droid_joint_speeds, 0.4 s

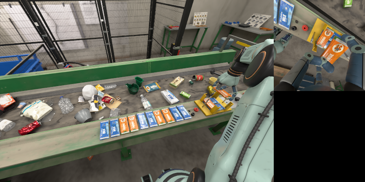R joints 49 30 77 6 68 38, 372 -427 170, 0 0 -100, 0 -100 0, 101, tips 0 26 97, 63 35 147, -67 37 145. Torso joints 286. Base. Camera 51 193 639, 69 -16 -71, -22 -97 0

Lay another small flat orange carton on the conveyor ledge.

[-0.03, -0.06, 0.09, 0.00, -0.04, 0.02, 0.39, 0.000, 0.000, 0.000, 0.000, 0.000, 0.000, 0.000, 0.000, 0.000, 0.000, 0.000, 0.000, 0.000]
